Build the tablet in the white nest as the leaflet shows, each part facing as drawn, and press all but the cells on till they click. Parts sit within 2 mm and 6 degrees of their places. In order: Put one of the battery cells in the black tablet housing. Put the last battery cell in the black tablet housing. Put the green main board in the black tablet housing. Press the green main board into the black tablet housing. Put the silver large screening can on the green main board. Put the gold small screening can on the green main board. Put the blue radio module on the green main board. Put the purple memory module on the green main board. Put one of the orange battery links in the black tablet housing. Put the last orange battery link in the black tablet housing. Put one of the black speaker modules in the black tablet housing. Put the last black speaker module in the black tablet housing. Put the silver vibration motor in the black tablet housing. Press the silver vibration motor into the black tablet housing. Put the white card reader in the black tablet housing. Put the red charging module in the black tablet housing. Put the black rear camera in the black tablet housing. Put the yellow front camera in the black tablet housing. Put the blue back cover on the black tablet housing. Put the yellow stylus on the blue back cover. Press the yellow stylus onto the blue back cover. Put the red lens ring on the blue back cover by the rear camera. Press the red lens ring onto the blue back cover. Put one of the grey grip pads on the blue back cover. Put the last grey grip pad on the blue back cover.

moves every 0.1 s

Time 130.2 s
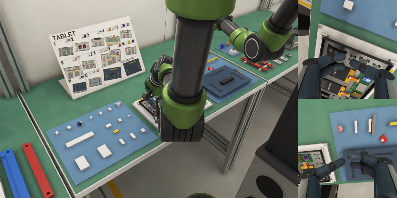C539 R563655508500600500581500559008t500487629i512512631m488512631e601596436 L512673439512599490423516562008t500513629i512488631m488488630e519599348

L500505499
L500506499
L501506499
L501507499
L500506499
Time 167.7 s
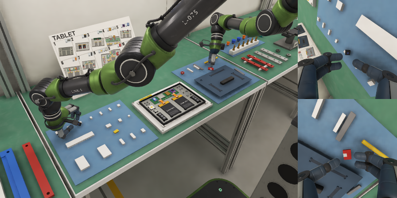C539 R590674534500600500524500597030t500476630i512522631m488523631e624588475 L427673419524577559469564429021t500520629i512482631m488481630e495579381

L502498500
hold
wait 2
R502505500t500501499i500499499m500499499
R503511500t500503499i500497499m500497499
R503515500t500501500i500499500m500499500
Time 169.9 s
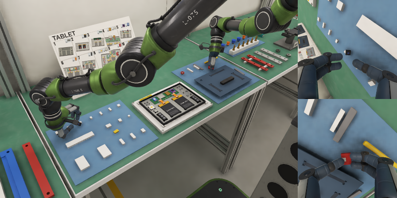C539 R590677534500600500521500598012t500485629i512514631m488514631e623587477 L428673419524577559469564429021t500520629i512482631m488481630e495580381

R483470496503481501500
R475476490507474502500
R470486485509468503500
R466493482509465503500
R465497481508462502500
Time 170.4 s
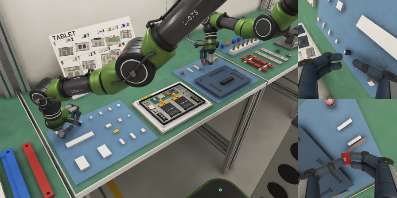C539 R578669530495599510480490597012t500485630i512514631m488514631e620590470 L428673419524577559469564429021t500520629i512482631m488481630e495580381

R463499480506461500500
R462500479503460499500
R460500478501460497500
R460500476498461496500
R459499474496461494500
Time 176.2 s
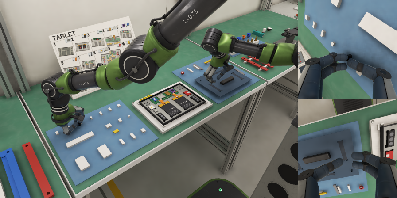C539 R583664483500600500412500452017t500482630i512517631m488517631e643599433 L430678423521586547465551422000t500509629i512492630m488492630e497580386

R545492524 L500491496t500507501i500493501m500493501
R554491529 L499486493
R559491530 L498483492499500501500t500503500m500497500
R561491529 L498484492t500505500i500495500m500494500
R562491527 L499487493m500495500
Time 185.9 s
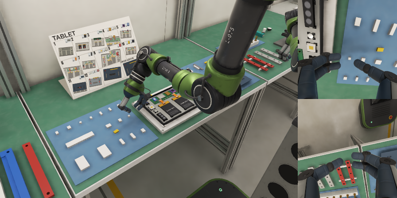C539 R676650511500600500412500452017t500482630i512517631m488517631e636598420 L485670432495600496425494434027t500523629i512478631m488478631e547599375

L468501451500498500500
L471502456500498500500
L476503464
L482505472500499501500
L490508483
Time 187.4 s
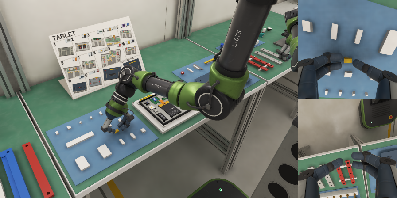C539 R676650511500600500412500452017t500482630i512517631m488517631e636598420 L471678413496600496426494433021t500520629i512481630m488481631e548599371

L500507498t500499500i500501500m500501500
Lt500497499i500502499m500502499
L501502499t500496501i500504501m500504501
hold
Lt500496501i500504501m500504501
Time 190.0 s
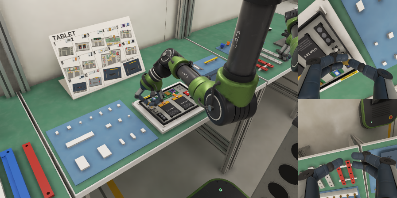C539 R676650511500600500412500452017t500482630i512517631m488517631e636598420 L505670446493600500400494507005t500511630i512493629m488484632e552599365

L553500551501537499500
L553500551501537499500
L553500551501536499500
L551500549501535499500
L547500546501533499500
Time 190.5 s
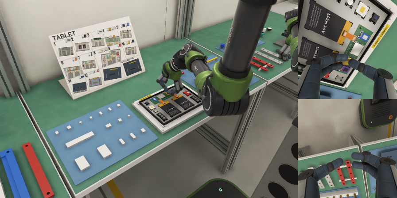C539 R676650511500600500412500452017t500482630i512517631m488517631e636598420 L527670468494600503418494557005t500511630i512493629m488484632e551599372

L540502540501529499500
L532504532501523499500
L522508521501515499500
L512510511501508499500
L504509504
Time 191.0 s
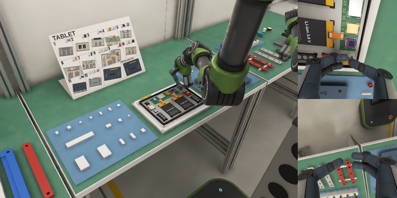C539 R676650511500600500412500452017t500482630i512517631m488517631e636598420 L540672481496600504440494580005t500511630i512493629m488484632e551599380

L501506500
L500502499
hold
hold
L499500499
L498501500500503500500
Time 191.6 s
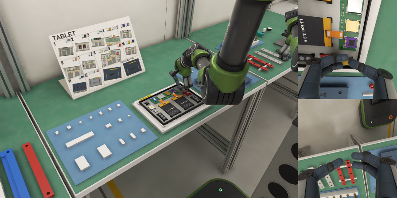C539 R676650511500600500412500452017t500482630i512517631m488517631e636598420 L540674482497600505441494580005t500511630i512493629m488484632e551599381

L497503500500506500500
L497504500
L498505499
L500506499
L500506499
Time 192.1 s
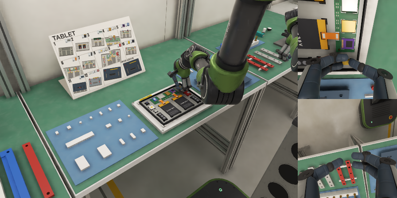C539 R676650511500600500412500452017t500482630i512517631m488517631e636598420 L540676482497600505445494583005t500511630i512493629m488484631e551599381

L500505498
L500499499
L500499498
hold
hold
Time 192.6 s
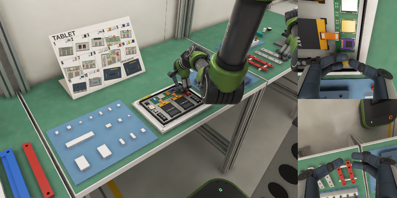C539 R676650511500600500412500452017t500482630i512517631m488517631e636598420 L539676482497600505445494583005t500511629i512493629m488484632e551599381

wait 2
L501498498t500497499m500504498
L501497498t500499499m500502499
L500492498t500501500i500499500m500499500
L502487498t500502499i500498500m500497500
L512483501t500505499i500494500m500495500
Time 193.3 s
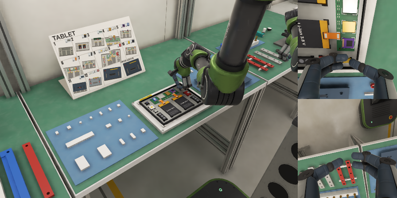C539 R676650511500600500412500452017t500482630i512517631m488517631e636598420 L540673482497600505445494583008t500513629i512492629m488483631e551599380

L525483504t500504500i500493501m500497500
L542485509499499500500t500511500i500485501m500491499
L554487512499499499500t500513500i500484501m500490499
L562490514498499499500m500493499
L564492514498499499500
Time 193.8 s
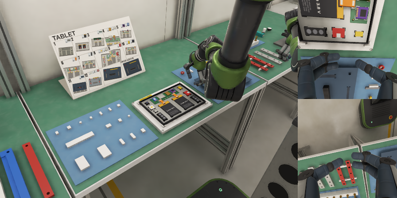C539 R676650511500600500412500452017t500482630i512517631m488517631e636598420 L560668486497600504444496583036t500527629i512475630m488473630e554598385

L565493514498498499500
L565493514
L565494514499499498500
L564494513499499498500
L560494512498499498500
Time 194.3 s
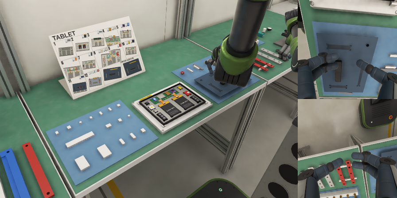C539 R676650511500600500412500452017t500482630i512517631m488517631e636598420 L588665493499600502442498581038t500528629i512473630m488473630e564594398

L554495511
L544498509499499499500
L533501506
L520504503
L509506501
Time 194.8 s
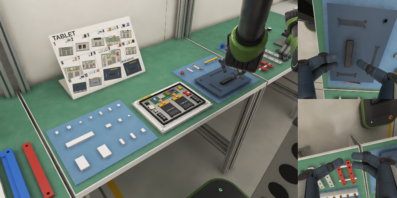C539 R676650511500600500412500452017t500482630i512517631m488517631e636598420 L604666496499600500441499581038t500528629i512473630m488473630e573587409

L502505499
hold
hold
hold
L499504500500499500500t500499500i500501500m500501500
L499509502500499499500t500494498i500504499m500504499
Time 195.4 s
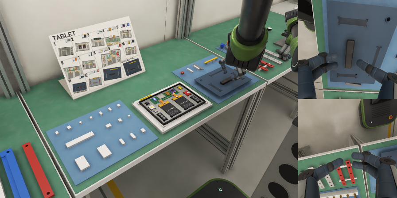C539 R676650511500600500412500452017t500482630i512517631m488517631e636598420 L604667496500600500441500581038t500528629i512473630m488473630e574587410

L499516502t500499500i500501500m500501500
L499520501t500493498i500505499m500505499
L499519499t500499501i500501501m500502501
L500514498t500496498i500503499m500503499
L500508498t500502502i500500501m500500501
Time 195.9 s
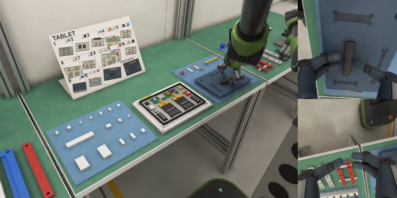C539 R676650511500600500412500452017t500482630i512517631m488517631e636598420 L603675497500600500440500580029t500523628i512477630m488477630e576584413

L499505498t500497501i500504500m500504500
Li500504501m500504501
L500501499t500496500i500505500m500505500
Lt500501500i500505500m500505500
Lt500501500i500505500m500505500
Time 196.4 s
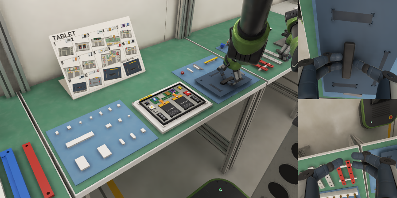C539 R676650511500600500412500452017t500482630i512517631m488517631e636598420 L603676497500600500440500580021t500520629i512482631m488482630e576584414

L500499499i500505500m500505500
Li500505500m500499500
Lt500497499i500501499m500501499
Lt500491496i500504497m500505497
Lt500486492i500508495m500509495
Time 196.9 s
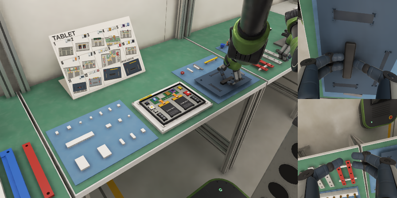C539 R676650511500600500412500452017t500482630i512517631m488517631e636598420 L603676497500600500440500580018t500520629i512485630m488485630e576584414

L500498499t500487492i500509495m500510495
L500494499t500487493i500510495
L498490497t500488494m500510496
L490485492
L479483484
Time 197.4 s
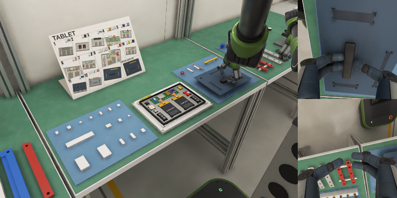C539 R676651511500600500412500452017t500482630i512517631m488517631e636598420 L602673496500600500441500580016t500519628i512485630m488485630e575585412

L467484476
L456487469
L450492465
L448495463
L448497463
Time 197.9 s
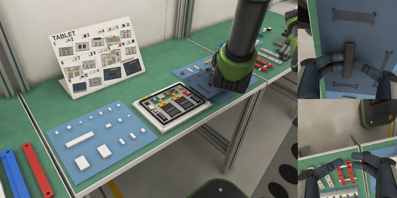C539 R676650511500600500412500452017t500482630i512517631m488517631e636598420 L583669483501600500440500580016t500519628i512485630m488485630e562596393

L448498464
L448498464
L448498463
L448497463500500501500
L448497463
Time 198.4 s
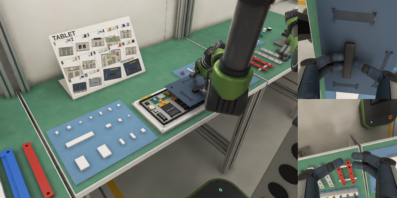C539 R676650511500600500412500452017t500482630i512517631m488517631e636598420 L560668468501600500441500580016t500519628i512485630m488485630e552599373

L448498463
L449498464
L452498466
L457499469
L465501474
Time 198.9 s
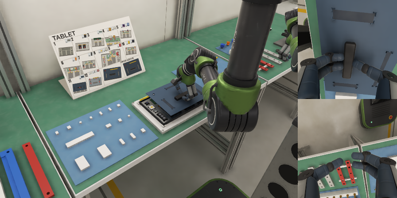C539 R676650511500600500412500452017t500482630i512517631m488517631e636598420 L539668454501600500441501580016t500519628i512485630m488485630e551599356

L473504480
L484506488
L493507494t500489495m500511495
hold
L500502499
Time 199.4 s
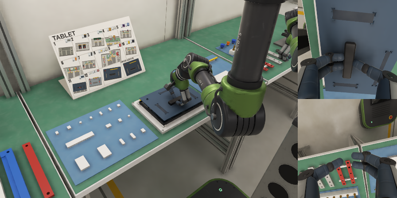C539 R676650511500600500412500452017t500482630i512517631m488517631e636598420 L534670450500600500440500580016t500519628i512486630m488486630e553598352

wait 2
L500500499
L500501500500500499500
L499502501501500498500
L499504501
L500505500
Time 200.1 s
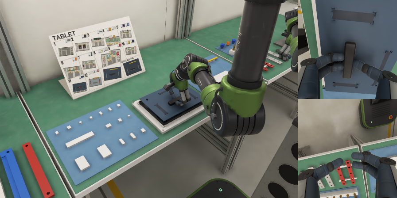C539 R676650511500600500412500452017t500482630i512517631m488517631e636598420 L534671451502600500441501580016t500519629i512486630m488486630e553598352

L500506500
L500506500500500500500
L500506499
L500506499
L500507499
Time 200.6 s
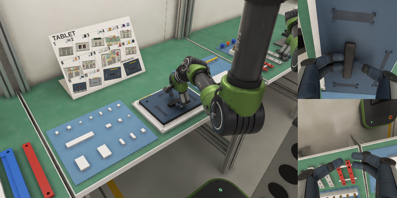C539 R676650511500600500412500452017t500482630i512517631m488517631e636598420 L534674451502600500441501580016t500519629i512486630m488486630e553598353

L500507499
hold
L500499499
hold
hold
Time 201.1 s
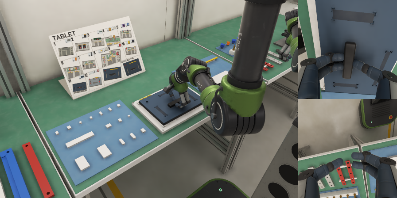C539 R676650511500600500412500452017t500482630i512517631m488517631e636598420 L534674451502600500441501580016t500519628i512486630m488486630e553598353

hold
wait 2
L500499499
hold
L500498499
hold
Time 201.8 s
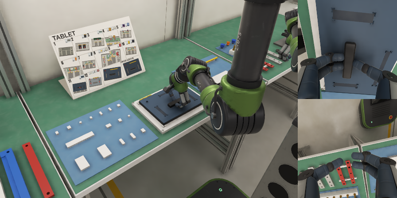C539 R676650511500600500412500452017t500482630i512517631m488517631e636598420 L534674451502600500441501580016t500519629i512486630m488486630e553598353

hold
R492501503500504500500 Lt500491496i500507497m500508496
R483503508500509501500 L500497500t500497499i500503499m500503499
R472506514499515502500 L500492500t500501500i500499500m500499500
R464508518499519502500 L499487499t500502500i500498500m500498500
R459509521499521502500 L495482497500498500500i500498499
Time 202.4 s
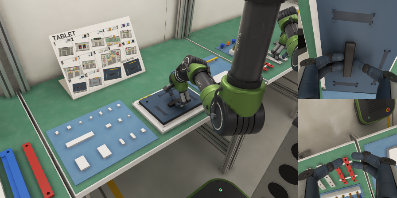C539 R668652515499600499406499466017t500482630i512517631m488517631e639599424 L534672451502600500441501580020t500521629i512484631m488484631e553598353

R457509522500522502500 L489481493500495500500
R456509522500522503500 L481484488500491500500t500499500i500497500m500496500
R457509522500522503500 L474486485500489500500
R456509521500522503500 L471489484500488500500
R457509521500522503500 L470490484500487501500i500498500
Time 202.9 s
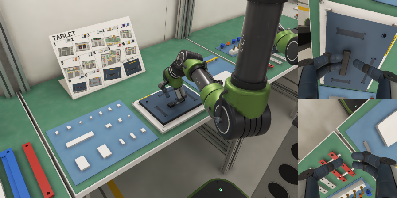C539 R649657525496600500400496498017t500482630i512517631m488517631e640599438 L525665447502600501431501573022t500521629i512481630m488481630e555597350

R457509521500522503500 L470492483499487501500
R457509521500523503500 L470493483499487501500
R457509521500523503500 L470493483499487501500
R456509522501522503500 L470493483500487501500
R455508527501522503500 L470493483500487501500
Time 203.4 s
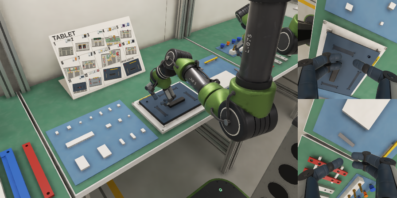C539 R631661534493600503405492531017t500482630i512517631m488517631e636597454 L512662440501600500419501558023t500520629i512480630m488480631e559597350

R454508532501522503500 L470493483500487501500
R453508533501522503500 L470493483500487500500
R454509529501522503500 L470492483499487500500
R457509520502523503500 L470492483499487501500
R460508512502522503500 L470492483499487501500
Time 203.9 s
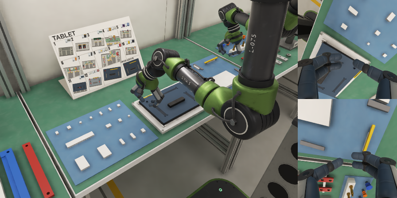C539 R611665548491599507421488560017t500482630i512517631m488517631e628590473 L499659433501600500409501541023t500520629i512480630m488480631e561597353

R463508509502521502500 L470493483500487501500
R466508509502519502500 L470493483500487501500
R472508510501516502500 L472493484500488501500
R478509509501512501500 L474494486499489501500
R486508506 L479495489499491500500
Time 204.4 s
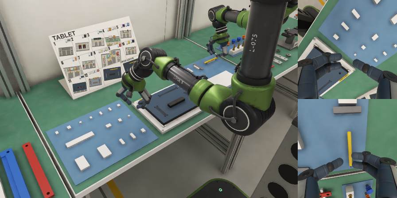C539 R597669552491599512440485578017t500482630i512517631m488517631e621583483 L487656426501600501403500524023t500520629i512480630m488480631e561598357

R493508503 L484496491499493500500
L491497494
L497498496500498501500
hold
hold
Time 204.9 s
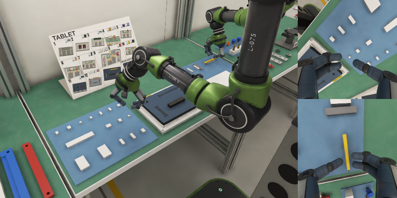C539 R595672553491599512442485580017t500482630i512517631m488517631e619581486 L483655424500600500402500517023t500520629i512480630m488480631e560598359

hold
R500500499
hold
hold
R500505500500500501500t500501499i500499499m500499499
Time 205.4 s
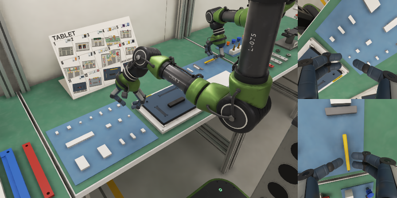C539 R595672553491599512441485580017t500482630i512517631m488517631e619581486 L483655424500600500402500518023t500520629i512480630m488480631e560598359

R500511501501499501500t500503498i500497498m500497498
R500514501t500501499i500499499m500499499
R499513501t500502499i500498499m500498499
R499509500t500502500i500498500
R499506499t500502501i500498501m500498501
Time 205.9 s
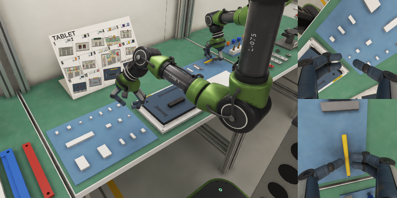C539 R595677554490599513441484579013t500485628i512515630m488515630e618577490 L483655424500600500402500518023t500520629i512480630m488480631e560598359

R500503499t500503501i500496501m500496501
Rt500504501i500496501
Rt500504500i500495500m500495500
Rt500505500i500495500m500495500
Rt500501500i500499500m500499500
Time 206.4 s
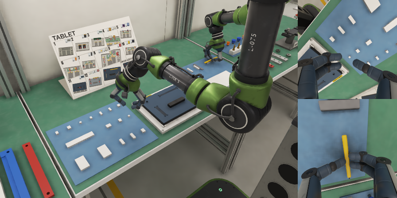C539 R594678554490599513441484579005t500488630i512511631m488511631e617576491 L483655424500600500402500518023t500520629i512480630m488480631e560598359

Rt500502498i500498498m500499498
R501499499t500503497m500498498
Rt500505497i500496498m500497498
Rt500504498
R501497498t500503499i500497499
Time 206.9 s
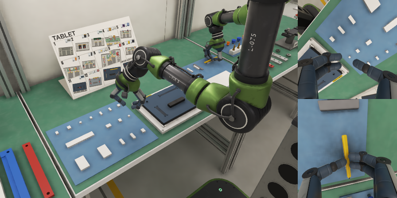C539 R594678554490599513441484579003t500490628i512510631m488511630e617576491 L483655424500600500402500518023t500520629i512480630m488480631e560598359

R501493498m500497499
R496484495
R488472490
R476469481
R464474473
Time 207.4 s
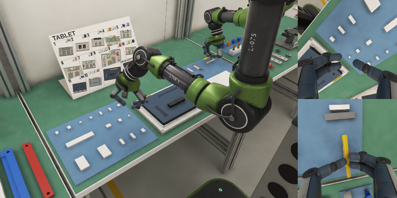C539 R591671552490599513441484579003t500490628i512510631m488510631e618582484 L483655424500600500402500518023t500520629i512480630m488480631e560598359

R455484467
R450492464
R447497463
R447499463
R447499460499500501500
